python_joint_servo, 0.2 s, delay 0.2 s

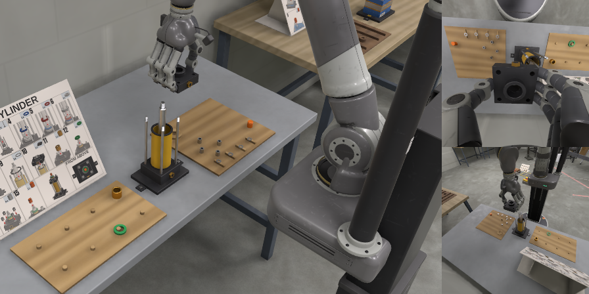R joints -7 22 -14 98 -12 71 -119, 601 -35 313, 0 1 -100, 0 100 1, 77, tips 0 -53 176, 30 48 178, 0 48 178, -30 48 178. Torso joints 830. Base. Camera -253 967 1101, 44 -65 -62, -78 -62 10
arm.servo_j([-0.128, 0.388, -0.249, 1.714, -0.218, 1.236, -2.080])
arm.gripper.move(0.077)
arm.move_thumb(0.000, -0.053, 0.176)
arm.move_index(0.030, 0.048, 0.178)
arm.move_middle(0.000, 0.048, 0.178)
arm.move_ring(-0.030, 0.048, 0.178)
torso.move(0.830)
base.move(0.000, 0.000, 0.000)

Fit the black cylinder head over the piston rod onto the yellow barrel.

arm.servo_j([-0.220, 0.365, -0.212, 1.755, -0.227, 1.209, -1.940])
arm.gripper.move(0.063)
arm.move_thumb(0.000, -0.019, 0.168)
arm.move_index(0.030, 0.027, 0.175)
arm.move_middle(0.000, 0.028, 0.175)
arm.move_ring(-0.030, 0.028, 0.175)
